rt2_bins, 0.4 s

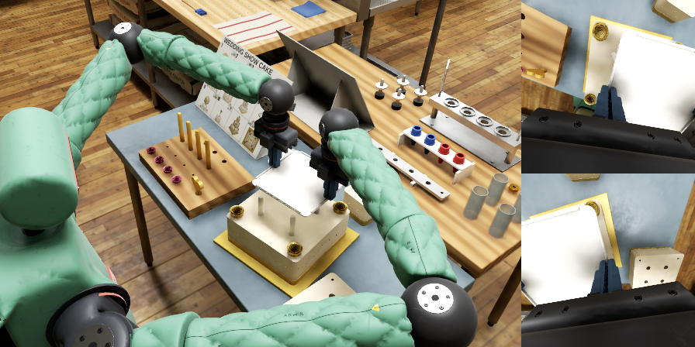R 714 -102 262, 1 0 -100, 20 -98 0, 3. L 676 78 261, 1 0 -100, 20 -98 1, 3. Base. Camera 17 -749 1151, 45 60 -66, 81 -59 1

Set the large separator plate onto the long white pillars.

0 122 143 101 128 129 129 254 121 143 102 127 128 130 255 128 128 128
